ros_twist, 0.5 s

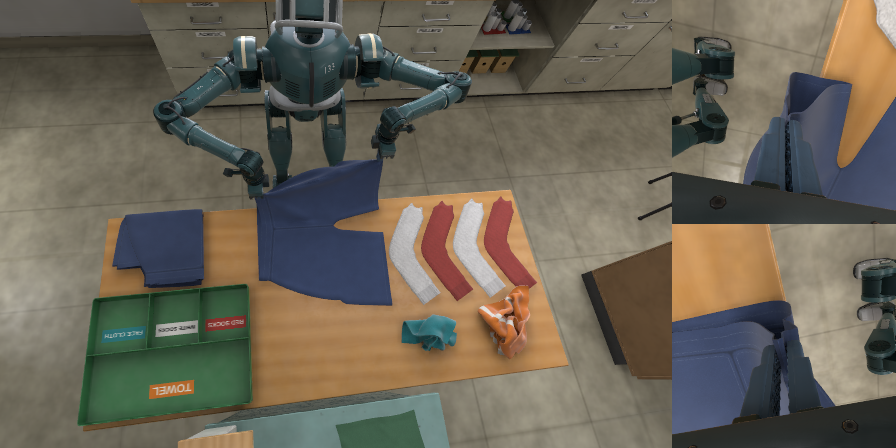R 445 -213 124, 0 0 -100, -100 0 0, 8. L 372 226 206, 0 0 -100, 100 0 0, 2. Base. Camera 1067 -107 1323, -37 12 -92, 12 99 8

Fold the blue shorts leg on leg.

right_twist: {linear: {x: 0.073, y: -0.001, z: 0.030}, angular: {x: -0.01, y: -0.01, z: 0.00}}
right_gripper: {position: 0.004}
left_twist: {linear: {x: 0.117, y: -0.004, z: 0.063}, angular: {x: 0.00, y: 0.00, z: 0.00}}
left_gripper: {position: 0.000}
cmd_vel: {linear: {x: 0.000, y: 0.000}, angular: {z: 0.000}}
